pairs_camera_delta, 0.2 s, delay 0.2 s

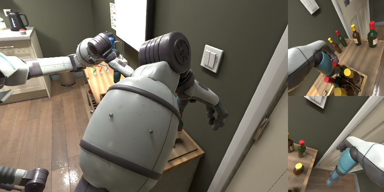R 145 85 486, -4 84 54, 99 -6 16, 119, tips 21 -13 152, 30 130 154, 6 130 155. L -91 -24 818, 0 85 53, -98 -9 16, 14, tips 21 -38 153, 30 -75 154, 6 -71 154. Base. Camera 1397, 4 -84 -54

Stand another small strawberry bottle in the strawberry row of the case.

R: position x=+0 y=+0 z=+0 | L: position x=-1 y=+1 z=+2 grip=-14 thumb thumb_x=+1 thumb_y=-12 thumb_z=-3 index index_x=+0 index_y=+8 index_z=-2 middle middle_x=+0 middle_y=+3 middle_z=-1 | base forward=+0 left=+0 turn_left=+0.0
